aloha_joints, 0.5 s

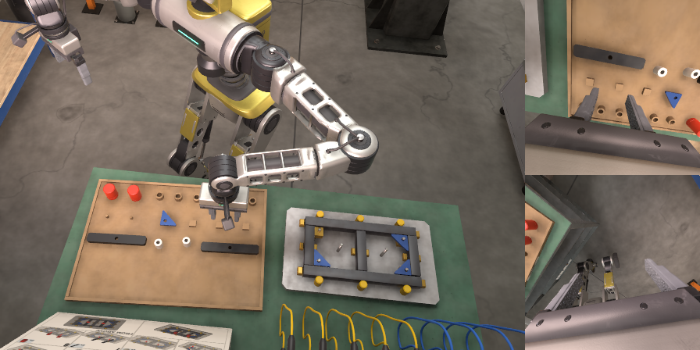R joints 83 54 -57 123 -78 115 -109, 343 -213 226, 0 0 -100, 0 -100 0, 110. L joints 92 83 -96 125 -92 86 79, 334 339 95, 0 0 -100, 60 -80 0, 49. Torso joints 409. Base. Camera 639 666 1032, -42 -31 -85, -66 75 6
[1.603, 1.451, -1.677, 2.176, -1.612, 1.505, 1.371, 0.44, 1.450, 0.936, -1.000, 2.151, -1.362, 2.004, -1.902, 1.00, 0.409, 0.000, 0.000, 0.000]

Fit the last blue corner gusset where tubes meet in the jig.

[1.654, 1.166, -1.729, 2.061, -1.581, 1.478, 1.926, 0.44, 1.452, 0.936, -0.999, 2.150, -1.359, 2.004, -1.901, 1.00, 0.408, 0.000, 0.000, 0.000]
